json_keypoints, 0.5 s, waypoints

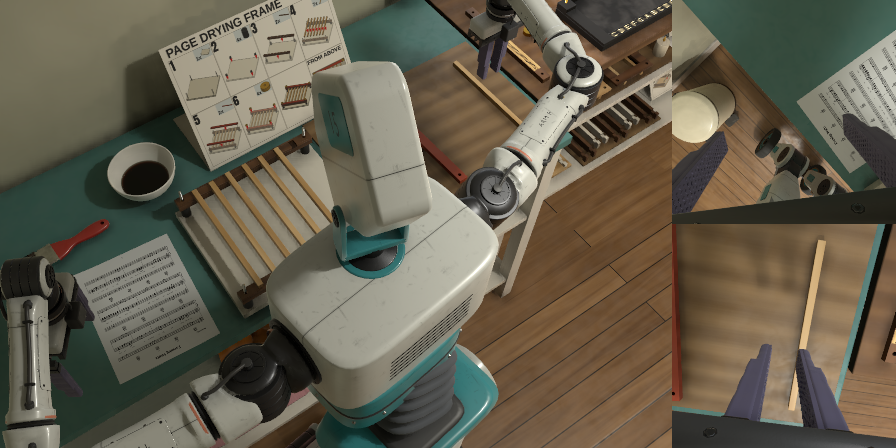R 387 -666 133, 0 1 -100, -12 -99 -1, 28. L 353 406 213, 0 0 -100, 77 -64 0, 128. Base. Camera -356 416 1438, 42 -35 -84, -66 -75 -2
{"right": {"points": [387.2, -667.1, 253.1, 390.2, -641.8, 133.4, 384.3, -689.5, 132.8]}, "left": {"points": [353.0, 406.1, 333.4, 410.2, 358.7, 213.6, 296.2, 453.0, 213.2]}, "base": [0.0, 0.0, 0.000]}

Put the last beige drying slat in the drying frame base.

{"right": {"points": [384.1, -698.6, 245.0, 387.5, -674.5, 125.0, 381.6, -722.2, 124.9]}, "left": {"points": [352.9, 405.6, 333.5, 410.0, 358.2, 213.6, 296.1, 452.6, 213.3]}}
